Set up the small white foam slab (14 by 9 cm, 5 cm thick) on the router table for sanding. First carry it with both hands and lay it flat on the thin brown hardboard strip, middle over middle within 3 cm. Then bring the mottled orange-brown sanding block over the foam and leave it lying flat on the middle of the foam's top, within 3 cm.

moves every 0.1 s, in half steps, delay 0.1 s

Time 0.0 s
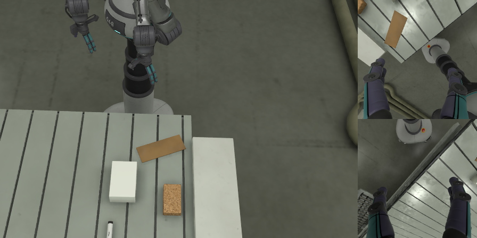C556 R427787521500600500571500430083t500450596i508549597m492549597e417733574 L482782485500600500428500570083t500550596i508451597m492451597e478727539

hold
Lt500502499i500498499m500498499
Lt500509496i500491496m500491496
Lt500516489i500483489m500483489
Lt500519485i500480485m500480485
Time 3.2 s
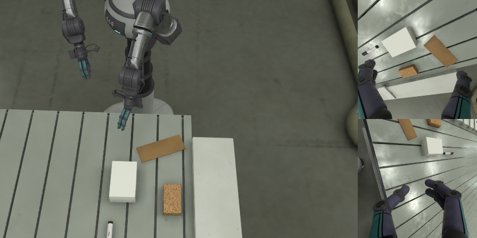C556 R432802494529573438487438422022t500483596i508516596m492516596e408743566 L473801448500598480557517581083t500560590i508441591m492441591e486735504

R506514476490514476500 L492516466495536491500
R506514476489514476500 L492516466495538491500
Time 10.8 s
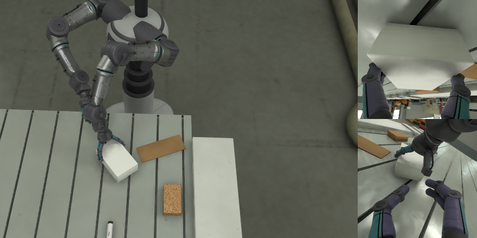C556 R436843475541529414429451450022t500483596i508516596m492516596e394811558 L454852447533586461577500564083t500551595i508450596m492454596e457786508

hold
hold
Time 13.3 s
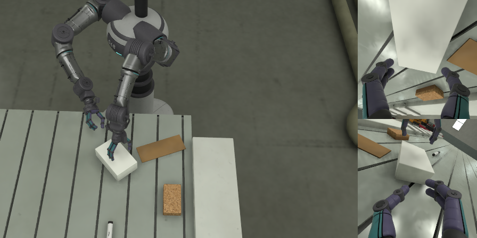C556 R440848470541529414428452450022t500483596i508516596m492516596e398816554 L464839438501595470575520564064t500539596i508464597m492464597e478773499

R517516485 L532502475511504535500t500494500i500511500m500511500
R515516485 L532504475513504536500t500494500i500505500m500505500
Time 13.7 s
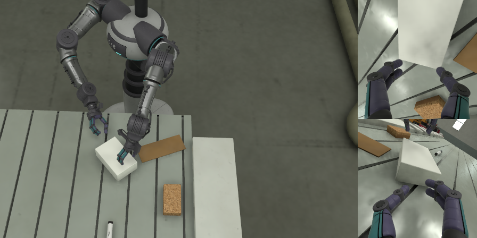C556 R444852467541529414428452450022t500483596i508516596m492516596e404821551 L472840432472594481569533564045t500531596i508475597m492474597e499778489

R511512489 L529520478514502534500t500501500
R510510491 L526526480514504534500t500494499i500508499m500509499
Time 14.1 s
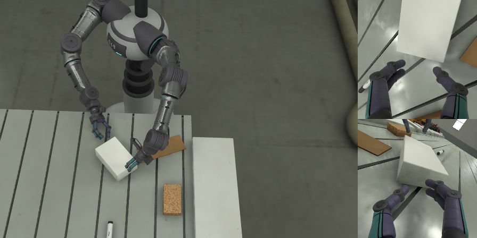C556 R446855464541529414428452450022t500483596i508516596m492516596e407824550 L476845427449585492561543567034t500525596i508480597m492480597e509791482

R507508494 L509544495508502516500t500498500
R507506494 L503542497503500508500
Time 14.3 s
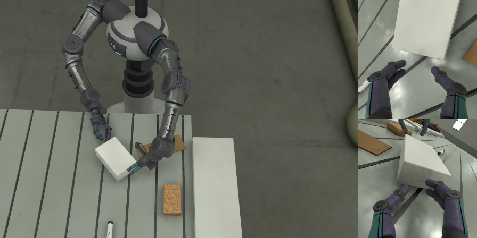C556 R447855464541529414428452450022t500483596i508516596m492516596e408825549 L477849427444583495559544567035t500525596i508478597m492478597e510794481

R504504495 L501534498
L502520501500500500500
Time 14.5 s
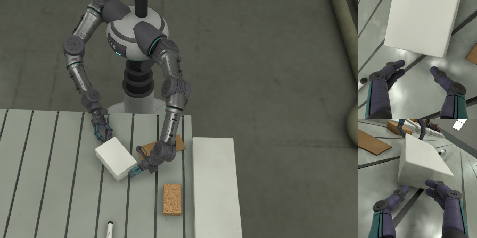C556 R447856463541529414428452450022t500483596i508516596m492516596e410826549 L478854426442581495558545568035t500524596i508478597m492478597e510799480

hold
R502500501 L499500502
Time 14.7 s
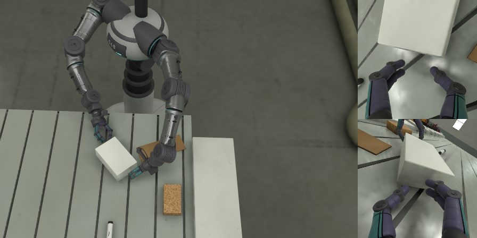C556 R448856463541529414428452450022t500483596i508516596m492516596e410826549 L478855427442581496558545568035t500524596i508477597m492477597e510800480

hold
R501500498
R506498492500498500500 L493498506
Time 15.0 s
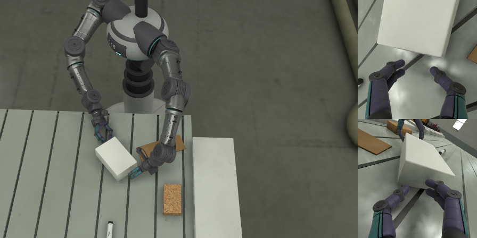C556 R448856463541529414428452450022t500483596i508516596m492516596e410826549 L478855427442581496558545568035t500524596i508477597m492477597e510799480

R512498488 L488498512
R512498488 L487498514
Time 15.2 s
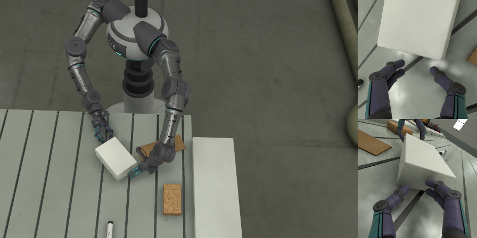C556 R448856462542529414429452449022t500483596i508516596m492516596e411827548 L477855427442581495558545568035t500524596i508477597m492477597e510799480

R509498489 L489498511
R505498493 L493496506
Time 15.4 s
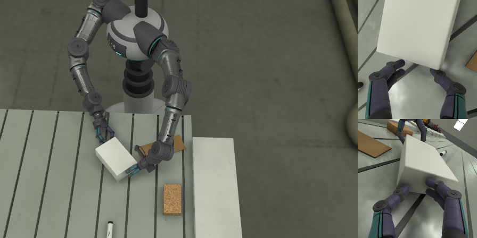C556 R449856460542529414429452449022t500484596i508517596m492516596e414827547 L475855429442581495558545568034t500523596i508477597m492477597e511797481

R505492498 L496492505
R505482498t500500501 L496484505
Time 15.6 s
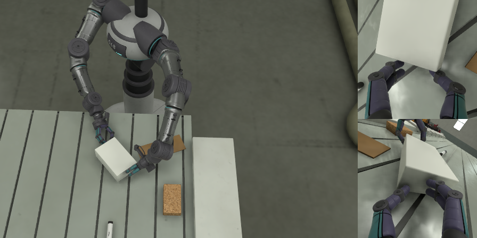C556 R449856460542529414429452449022t500484595i508517596m492516596e414827547 L475854429442582495558545568034t500522596i508476597m492477597e511797481

R505474498t500504499i500497500m500497499 L496474505t500502500
R505468498t500508498i500494499m500493499 L496466505i500502500
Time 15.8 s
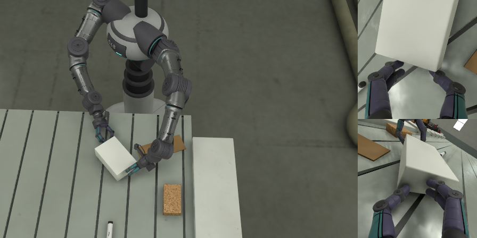C556 R449854460542529414429452449021t500484595i508518596m492516596e413826547 L475852429442582495558545568034t500522596i508476597m492477597e511796481

R505466498m500494499 L496466505
R505476498t500504499 L494476504
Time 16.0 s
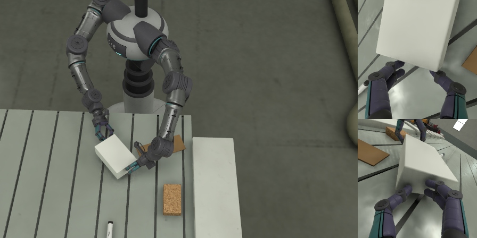C556 R449850460542529414429452449014t500489594i508515595m492512596e413822547 L475849429442582495558545568035t500524596i508477597m492477597e511794482

Rt500493502i500502502m500505501
Ri500503503
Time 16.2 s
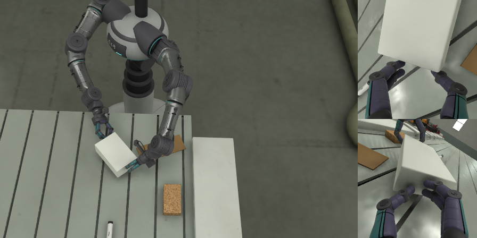C556 R449848460542528414429452450010t500491594i508513594m492511595e412820547 L475847429442582495558545568036t500525596i508478597m492477597e511792482

Rt500492502i500504503
Rt500492503i500504504
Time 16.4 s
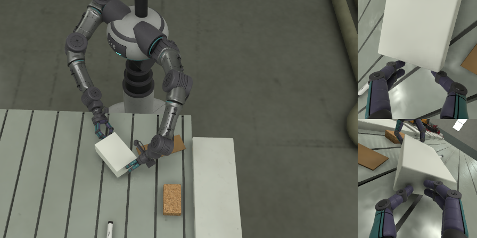C556 R449848460542529414429452450015t500488594i508514595m492515596e412820547 L475847429443582495558545568036t500525596i508478597m492477597e511792482

R509500499t500492502i500505503 L498498504
R522496505500496500500t500492502i500505503 L512494512502498501500t500499501
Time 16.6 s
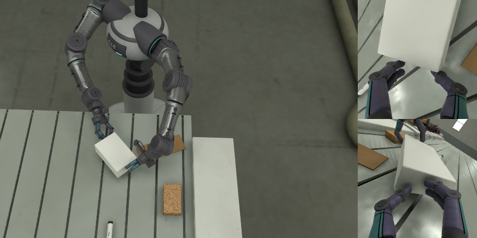C556 R449848460542529414429452450017t500486595i508514596m492516596e412820547 L475847429443582495558545568036t500524596i508477597m492477597e511792482

R538490512500494500500t500492501i500505503 L532490522502496501500
R556488521500494500500i500506503 L551488534501494503500
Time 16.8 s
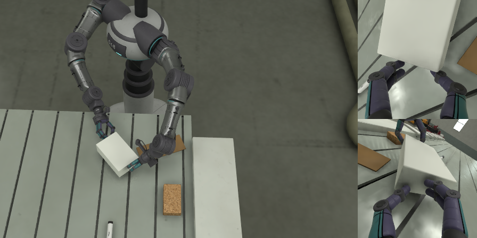C556 R452847461543528414429451448021t500483596i508515596m492516596e412818546 L479846431443582494557545568035t500524596i508477597m492477597e515790484

R568490529500492500500t500494502 L565488542501492503500
R576492532502490501500 L572492546502492501500e555468540
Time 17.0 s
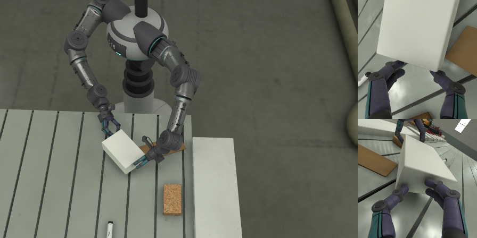C556 R459846464545528415431451447023t500481596i508516597m492516596e413815546 L487845434443582492555545570035t500523596i508476597m492477597e522787488

R576494530502490501500 L573496548502492501500e538464540
R578498531500490500500t500497501 L575498549502492501500t500501500e525464539
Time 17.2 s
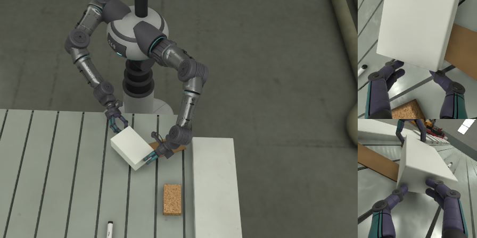C556 R465845467548529417432452445024t500481596i508517597m492516596e414813545 L493844437443582491554545571035t500523596i508476597m492477597e524785490

R578502531500490500500e530502491 L575502549502492501500e512466533
R576510530500490500500e522536494 L574508546502492501500i500503500e501472524
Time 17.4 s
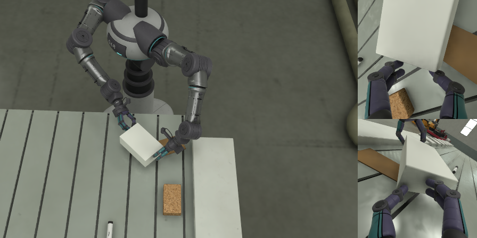C556 R474845471551528419435451442024t500481596i508517597m492516596e418812544 L504844443444582489551545573034t500522596i508475597m492477597e528780495

R573520528500492500500t500498500e518574499 L568518544502492501500t500502500e498482514
R556530521500492500500e517588505 L554530538502492501500i500504500e497496501
